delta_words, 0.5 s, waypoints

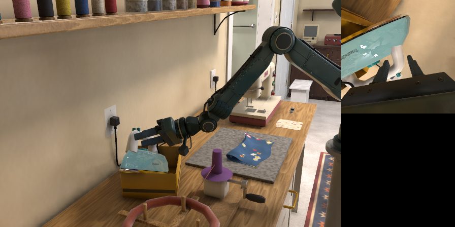R -103 416 968, -95 30 9, -28 -70 -66, 49. Camera 608, -1 32 95, 100 3 0

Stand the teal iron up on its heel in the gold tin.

R left 42 down 14 away 5 tipaway 0 close 1
